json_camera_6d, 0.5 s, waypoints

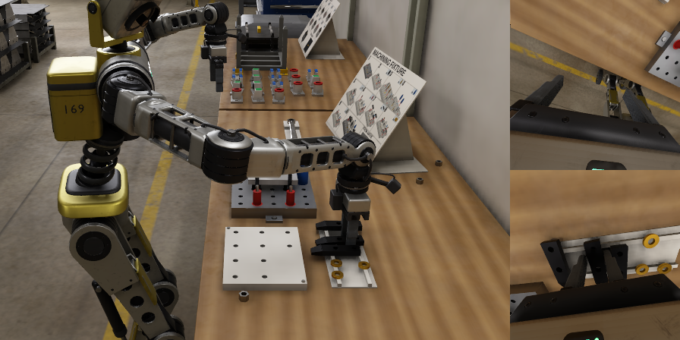R 204 148 1306, -2 91 41, 11 41 -91, 32. L -119 -270 1841, -2 91 41, 21 40 -89, 110. Base. Camera 690, 2 -91 -41
{"right": {"position": [0.204, 0.148, 1.306], "rotation": [0.994, -0.031, 0.109, 0.113, 0.410, -0.905], "gripper": 0.032}, "left": {"position": [-0.119, -0.270, 1.841], "rotation": [0.978, -0.070, 0.197, 0.208, 0.404, -0.891], "gripper": 0.110}, "base": [0.000, 0.000, 0.000]}

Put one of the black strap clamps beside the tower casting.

{"right": {"position": [0.205, 0.136, 1.301], "rotation": [0.994, -0.029, 0.104, 0.107, 0.409, -0.906], "gripper": 0.000}, "left": {"position": [-0.119, -0.270, 1.841], "rotation": [0.978, -0.070, 0.197, 0.208, 0.404, -0.891], "gripper": 0.110}, "base": [0.000, 0.000, 0.000]}
